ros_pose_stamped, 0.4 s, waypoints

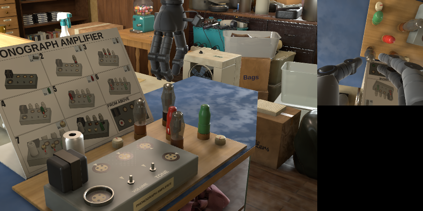R 802 -266 171, 0 3 -100, -6 100 3, 37, tips 0 -30 176, 15 29 178, -15 29 178. Camera 244 540 458, 55 -75 -37, -80 -60 0
pose: {position: {x: 0.8021, y: -0.2660, z: 0.1706}, orientation: {x: 0.032, y: -0.999, z: -0.013, w: 0.002}}
gripper: {position: 0.0366}
thumb: {thumb_x: 0.0000, thumb_y: -0.0302, thumb_z: 0.1764}
index: {index_x: 0.0152, index_y: 0.0289, index_z: 0.1781}
middle: {middle_x: -0.0152, middle_y: 0.0289, middle_z: 0.1781}

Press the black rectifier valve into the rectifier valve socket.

pose: {position: {x: 0.8056, y: -0.2663, z: 0.1529}, orientation: {x: 0.032, y: -0.999, z: -0.013, w: 0.002}}
gripper: {position: 0.0370}
thumb: {thumb_x: 0.0000, thumb_y: -0.0305, thumb_z: 0.1764}
index: {index_x: 0.0152, index_y: 0.0286, index_z: 0.1782}
middle: {middle_x: -0.0152, middle_y: 0.0286, middle_z: 0.1782}
